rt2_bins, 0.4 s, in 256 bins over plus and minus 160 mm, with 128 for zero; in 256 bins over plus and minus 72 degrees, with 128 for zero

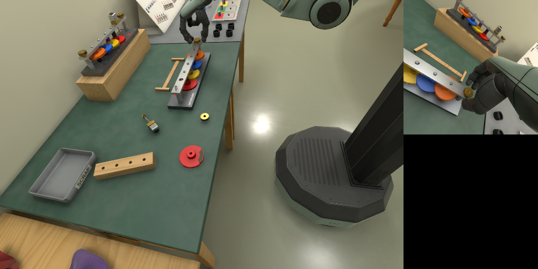R 686 -107 916, 0 -1 -100, 100 -6 0, 35, tips 19 29 148, 31 83 150, 8 83 150, -13 49 80. Base. Camera 448 663 1310, 24 -58 -78, -97 -20 -15

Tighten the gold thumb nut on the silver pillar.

0 128 129 128 128 128 185 177 128 128 128 128 128 128 128 128 128 128 128 128 128 128 128
